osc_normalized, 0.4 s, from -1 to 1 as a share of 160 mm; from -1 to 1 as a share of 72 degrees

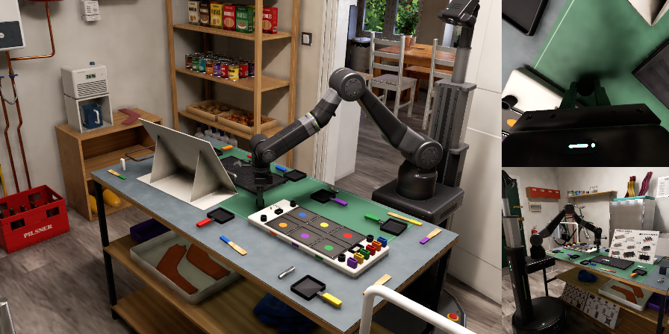R 564 -368 30, 0 0 -100, -71 -70 0, 31. Base. Camera 1712 745 875, -64 -65 -40, -71 70 1

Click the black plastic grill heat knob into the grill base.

[0.071, 0.334, 0.172, 0.001, -0.001, -0.162, 0.99, 0.000, 0.000, 0.000]
